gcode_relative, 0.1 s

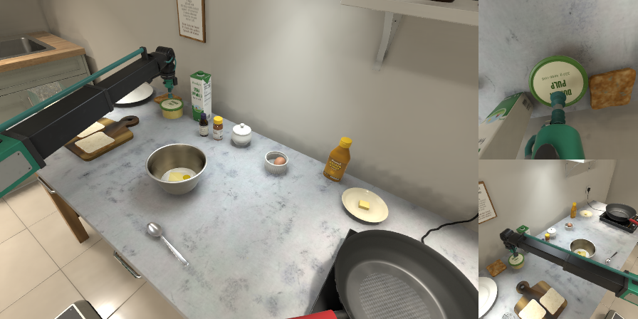R 993 290 94, 0 0 -100, 0 100 0, 40. Camera 282 -612 650, 64 43 -64, 60 -80 6

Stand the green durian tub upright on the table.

G91 G1 X0.2 Y-0.2 Z-7.1 A0.0 B0.0 C0.0 S0.0
